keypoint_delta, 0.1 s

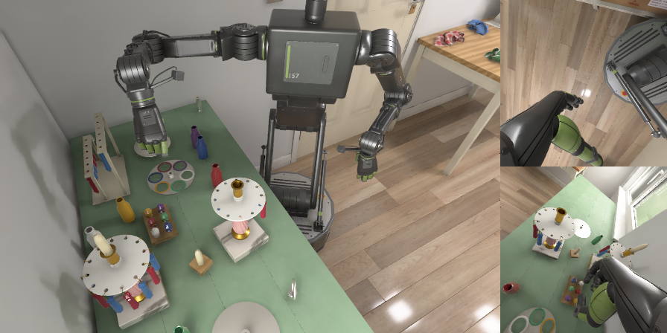R -251 576 619, -5 98 20, 31 20 -93, 11, tips 17 28 107, 18 66 108, 7 43 74, -10 40 66, -22 39 60. L 455 931 888, 17 62 76, -11 -76 64, 96, tips 15 12 123, 21 -106 124, 4 -106 125, -13 -107 122, -28 -104 102. Base. Camera 1630, -1 73 69, 100 1 0

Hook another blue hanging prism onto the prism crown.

R457503508517497511503500499t500499500i500500500m500500500r500500499l500500500 L500500500 B500500500
